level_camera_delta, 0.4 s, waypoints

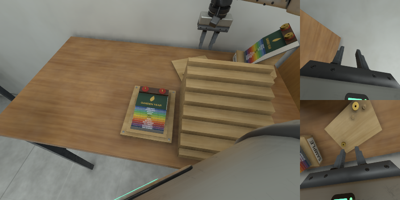R 241 351 537, 0 100 0, -98 0 18, 30. L -461 253 306, -24 23 94, -5 -97 22, 36. Base. Head -23 55. Camera 447, 0 82 57, 100 0 0

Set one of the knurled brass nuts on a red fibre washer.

R529560496500500499500 L500500500 B500500500 E500500
